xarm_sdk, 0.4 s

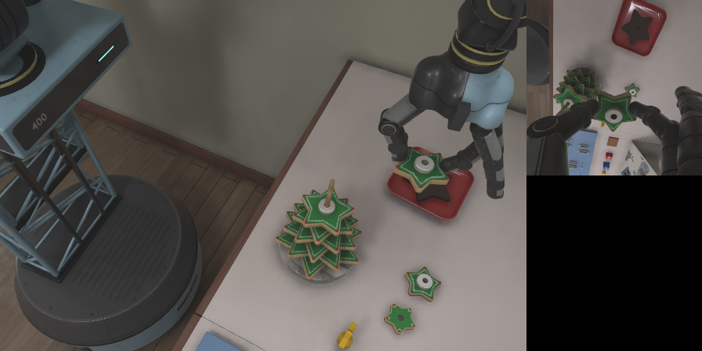R 817 68 270, 0 -1 -100, 100 9 0, 45, tips 0 -35 176, 30 99 175, 0 33 178, -30 99 175. Camera 746 -380 759, -23 54 -81, 92 39 0
arm.set_servo_cartesian([816.6, 68.1, 269.9, 179.9, 0.9, 95.0])
arm.set_gripper_position(252)
arm.move_thumb(0.0, -35.3, 176.0)
arm.move_index(30.3, 99.0, 175.2)
arm.move_middle(0.0, 33.2, 177.7)
arm.move_ring(-30.3, 99.1, 175.1)

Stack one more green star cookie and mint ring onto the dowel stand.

arm.set_servo_cartesian([742.2, 33.1, 278.9, 180.3, 1.4, 95.0])
arm.set_gripper_position(169)
arm.move_thumb(0.0, -29.2, 174.9)
arm.move_index(30.3, 98.8, 175.2)
arm.move_middle(0.0, 24.5, 175.8)
arm.move_ring(-30.3, 98.9, 175.2)
